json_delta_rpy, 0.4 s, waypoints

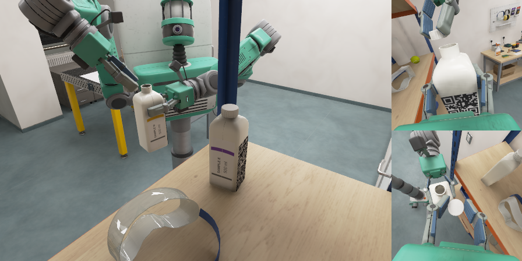R 549 -289 1562, 13 62 -77, 98 -20 0, 31. L 516 -259 1478, 27 -96 -6, -96 -27 0, 56. Base. Camera 1156 -370 1765, -81 32 -49, 38 93 -2

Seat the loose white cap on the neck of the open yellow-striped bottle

{"right": {"position": {"x": -7.9, "y": -4.4, "z": -0.8}, "rotation": {"roll": 0.1, "pitch": 0.1, "yaw": 2.1}, "grip": 0.00}, "left": {"position": {"x": 24.6, "y": -45.1, "z": -5.0}, "rotation": {"roll": -0.2, "pitch": 0.1, "yaw": 1.7}, "grip": 0.40}, "base": {"forward": 0.1, "left": 0.0, "turn_left": 0.0}}
